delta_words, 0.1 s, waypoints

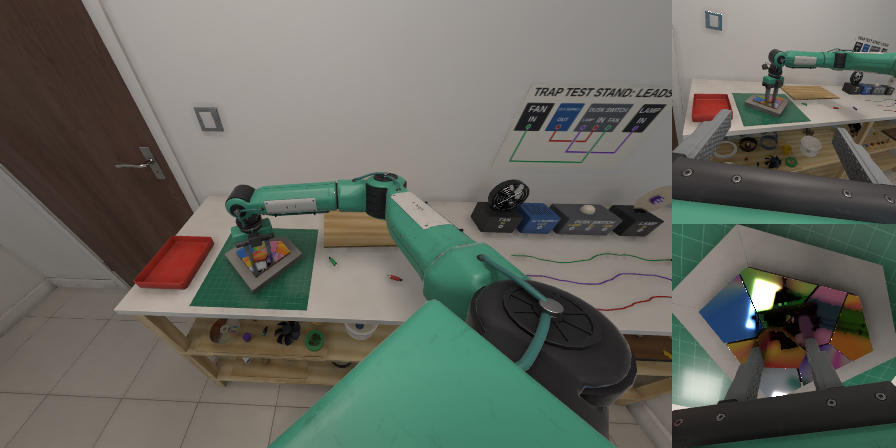R -246 554 487, 0 100 0, 91 0 42, 46. L -499 320 -77, 46 7 89, 89 -2 -46, 110. Base. Head -37 41. Camera 1453, 0 66 75, 100 0 0

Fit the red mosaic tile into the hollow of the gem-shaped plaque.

R left 1 down 2 tipaway 0 close 11 L right 0 tipaway 0 B500500500 E501500
